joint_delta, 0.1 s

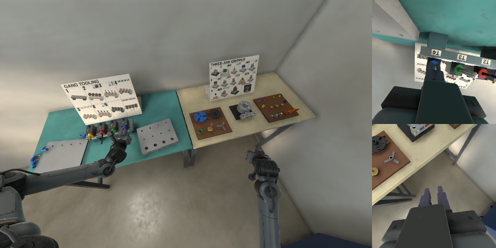R joints -3 12 -3 112 -2 -71 10, 530 -295 983, 60 -11 -79, -4 -99 11, 20. L joints 19 69 -76 101 48 -48 -106, 480 500 955, 80 44 -41, -49 87 -1, 5. Torso joints 558. Base. Head 15 60. Camera 224 17 1675, 49 13 -86, 26 -97 0

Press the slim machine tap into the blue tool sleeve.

R503500499498501500500500 L502495501491502507498495 B500500500
